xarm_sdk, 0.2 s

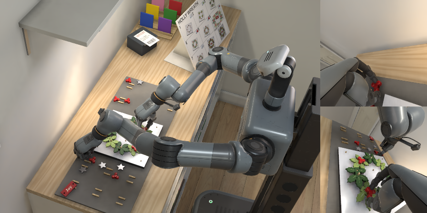R 516 -17 52, 1 1 -100, 74 67 1, 6, tips 17 31 123, 25 63 124, 6 45 63, -13 42 57. L 709 183 25, 0 0 -100, -76 -65 1, 6, tips 17 -31 122, 25 -64 124, 6 -44 70, -13 -40 62. Base. Camera 241 1154 1486, 12 -67 -73, -96 -26 7
right.set_servo_cartesian([516.1, -17.2, 52.0, 179.5, -0.2, 132.0])
right.set_gripper_position(57)
right.move_thumb(16.7, 31.3, 123.0)
right.move_index(25.0, 63.3, 124.1)
right.move_middle(5.6, 45.1, 63.2)
right.move_ring(-13.5, 41.9, 57.0)
left.set_servo_cartesian([709.1, 183.4, 24.8, 179.7, 0.0, -49.5])
left.set_gripper_position(57)
left.move_thumb(16.5, -30.9, 122.3)
left.move_index(25.1, -63.7, 123.6)
left.move_middle(5.6, -43.8, 70.3)
left.move_ring(-13.2, -40.5, 62.0)
base.move(0.0, 0.0, 0.0)

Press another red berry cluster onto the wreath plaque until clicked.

right.set_servo_cartesian([516.2, -17.2, 48.0, 179.8, -0.2, 132.0])
right.set_gripper_position(0)
right.move_thumb(19.5, 42.5, 119.9)
right.move_index(24.1, 53.0, 120.7)
right.move_middle(5.6, 45.1, 63.1)
right.move_ring(-13.3, 41.9, 56.9)
left.set_servo_cartesian([709.7, 183.5, 24.5, 179.7, 0.0, -49.5])
left.set_gripper_position(0)
left.move_thumb(18.3, -39.1, 120.3)
left.move_index(24.3, -56.0, 121.3)
left.move_middle(5.6, -43.8, 67.4)
left.move_ring(-13.2, -40.5, 59.0)
